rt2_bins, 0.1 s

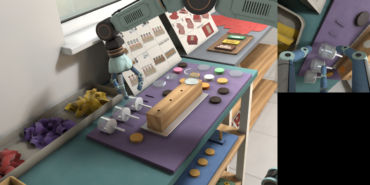R 588 202 87, -21 0 -98, -98 2 21, 74, tips 0 -45 147, 39 23 146, -39 22 146. Base. Camera -99 985 651, 55 -68 -48, -81 -58 -10

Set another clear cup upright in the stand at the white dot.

0 128 128 128 128 128 128 121 128 128 128 128 128 128 128 128 128 128 128 128
